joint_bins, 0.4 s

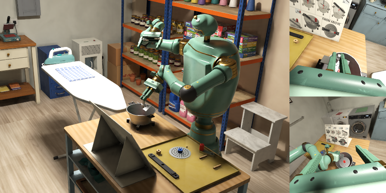R joints 90 50 -44 135 -124 84 18, 411 -90 452, 58 67 -46, 73 -68 -7, 110. L joints 78 19 -84 117 85 -147 -21, 499 76 196, 73 23 -64, 30 -95 0, 12. Torso joints 368. Base. Camera 1212 1718 967, -37 -84 -39, -92 39 4

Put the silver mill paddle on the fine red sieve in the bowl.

128 128 128 128 128 128 128 255 111 103 110 97 88 152 121 0 128 128 128 128
